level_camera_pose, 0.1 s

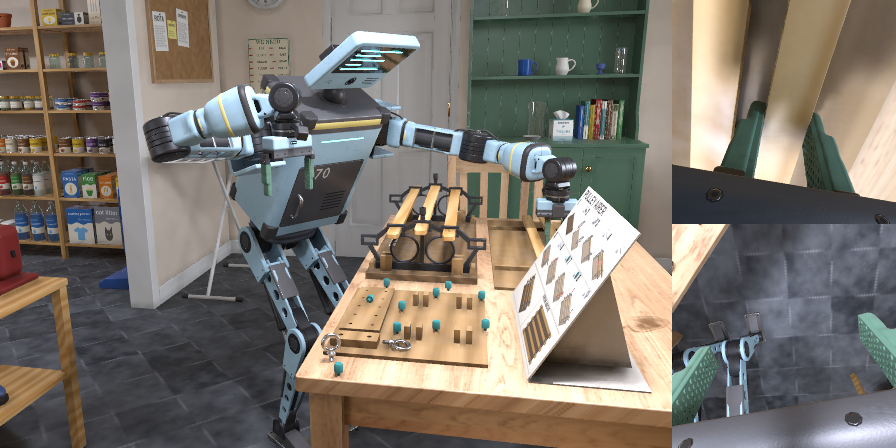R -115 243 1396, 0 100 0, -75 0 -66, 110. L 629 464 1688, 0 100 0, 98 0 -22, 29. Base. Camera 1250, 0 23 97, 100 2 0
R471561599500600500425500434110 L657616672500600500598500478029 B500500500

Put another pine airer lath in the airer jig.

L655609674500600500598500478001
